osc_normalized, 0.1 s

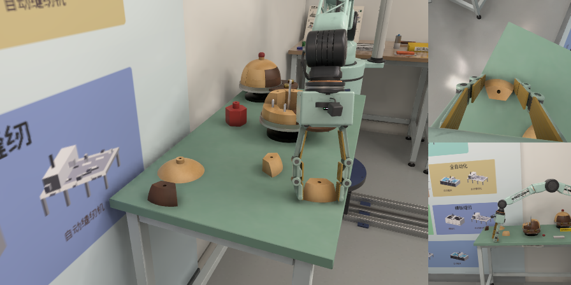R 1162 -239 28, 30 1 -96, 2 -100 0, 82. Base. Camera 1923 -397 512, -90 -12 -43, -12 99 -2

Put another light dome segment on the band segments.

[-0.017, -0.001, 0.050, 0.000, 0.000, 0.000, 0.18, 0.000, 0.000, 0.000]
